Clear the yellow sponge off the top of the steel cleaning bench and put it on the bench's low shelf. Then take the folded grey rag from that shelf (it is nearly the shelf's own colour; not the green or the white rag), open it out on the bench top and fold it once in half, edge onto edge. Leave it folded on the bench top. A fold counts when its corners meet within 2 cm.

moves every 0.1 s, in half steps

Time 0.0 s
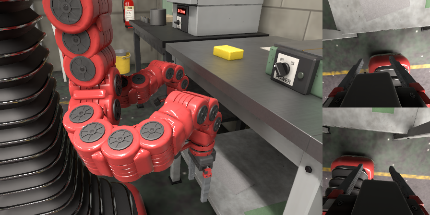C527 R529637379500600500529500404080e499567340 L516643465500600500529500404080e483574429

R498498500 L498498500
R500496504500496500500 L497496508500496500500
R501496510500492500500 L489492523500492500500
R503492522500480500500e513514517 L475484550500480500500
R506490536500470500500e522516527 L461478579500470500500
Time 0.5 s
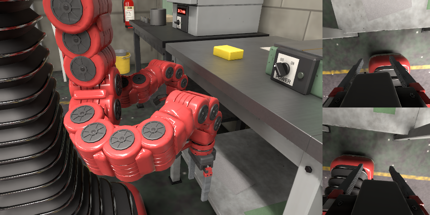C527 R529637380500600500532500405080e500568341 L515642467500600500533500405080e483574430

R509486546500460500500 L448472601500460500500e522490555
R509484552500454500500 L441468616500454500500e528482566
R509484554500450500500 L440466620500450500500e533478576
R509484554500450498500 L438466622500450500500e536478586
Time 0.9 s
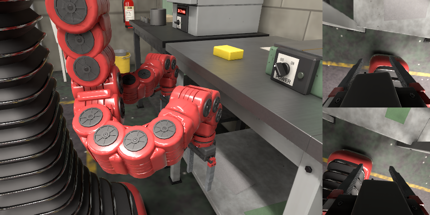C527 R531635388499600500553500415080e505569346 L507637484500600500553499415080e487572440

R509484554500450498500 L436468620500450500500e532480592
R509482554500450498500 L431468619500450500500e526486599
R508482556500450500500 L427470611502452500500e520480597
R504482556500452500500 L416474602502452502500e512480595
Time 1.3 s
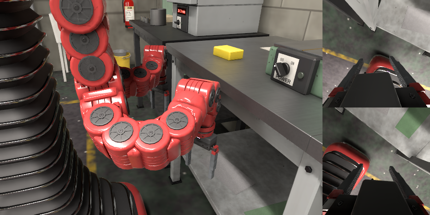C527 R532632396500600500574500433080e511567352 L497633503501600500574499433080e492569455

R498482558502452500500 L408478592500452502500e502484592
R492482559502452498500 L397482583500450502500e490494593
R486482561502452498500 L391484577500450500500e482496593
R478482564502452496500 L386486573500450500500e476494594
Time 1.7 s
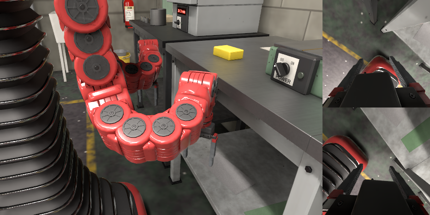C527 R532630405501600500589500455080e515566359 L482630517501600500590499455080e491567470

R472480566502452498500 L384486574500452500500e470492598
R466480566502452496500e515486551 L386486573500452502500e466490600
R462478569502450498500e516484555 L386486571502452502500e460488603
R460478569502450496500 L388486571502452502500e452488601
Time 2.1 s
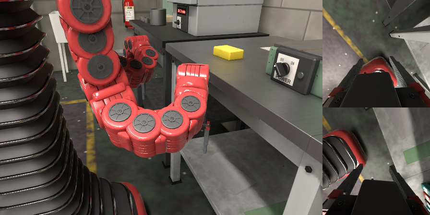C527 R527627416502600501598498480080e518564367 L464628529500600499598500481080e486566486

R458478571502450496500 L402486562502458500500e453486587
R460478569502450496500 L423488549502466500500
R458480569502450496500 L450492531500478500500
R458480569502450498500
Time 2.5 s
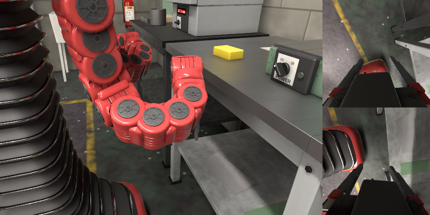C527 R522624426504600502600496504080e519563377 L451626537501600500600499500080e479564499

R458480569502452498500
R460480569502454498500
R464482560504460498500
R471484548504468498500
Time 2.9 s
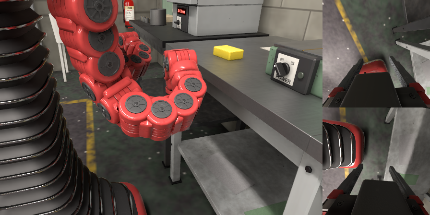C527 R515621438504600504594495533080e520561388 L449626538500600500600500503080e478564500

R482488531502478498500
hold
R496496504
R498498500
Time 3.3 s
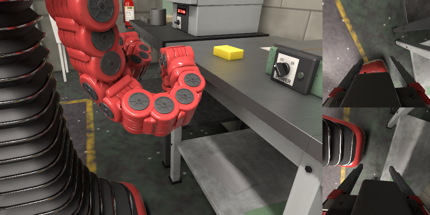C527 R513620442505600505591494542080e520560392 L449626538500600500600500503080e478564500

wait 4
L498496498
R498496498
hold
hold
